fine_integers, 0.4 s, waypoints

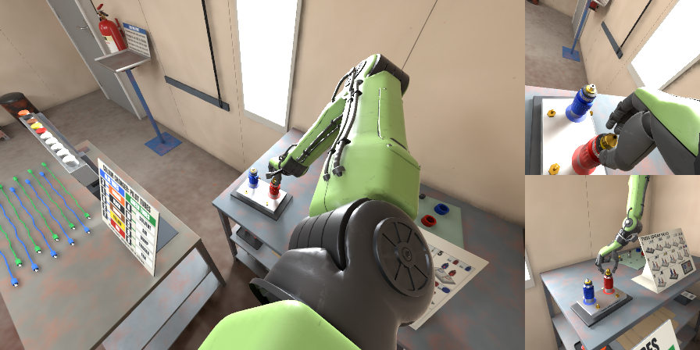R 377 -504 986, 2 1 -100, 80 -60 1, 33, tips 15 23 124, 23 71 126, 6 70 125, -10 40 66. Base. Head -52 50. Camera 97 -61 1630, 39 -51 -77, -79 -61 0
37747,-50403,98563,28035,14121,420,3257,1492,2292,12426,2307,7068,12582,576,7031,12517,-1020,4001,6578,0,0,0,-9090,8729

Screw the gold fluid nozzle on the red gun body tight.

37778,-50475,98567,24074,20247,-1,3257,1508,2295,12428,2305,7074,12580,573,7038,12513,-1025,4081,6509,3,2,1,-9086,8731
